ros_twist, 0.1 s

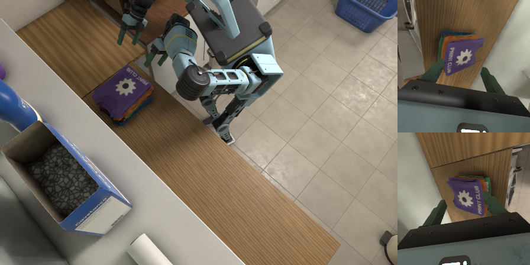R 482 -173 1142, 60 24 -76, -70 -31 -65, 85. L 412 -13 1141, 66 9 -75, 70 31 65, 85. Base. Camera 557 750 2134, -18 -35 -92, -91 41 2

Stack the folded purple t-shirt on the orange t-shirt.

finished: true
